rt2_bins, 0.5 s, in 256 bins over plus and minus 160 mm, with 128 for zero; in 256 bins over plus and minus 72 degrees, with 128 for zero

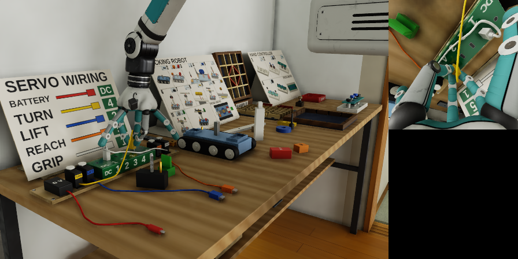R 681 204 66, 4 10 -99, 100 -2 4, 6, tips 0 -10 144, 110 -36 130, 8 14 147, -5 3 142, -111 -36 130. Base. Camera -129 661 342, 75 -61 -26, -64 -77 0

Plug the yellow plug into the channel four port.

0 126 128 123 129 124 128 254 128 128 128 128 128 128 128 128 128 128 128 128 128 128 128 128 128 128
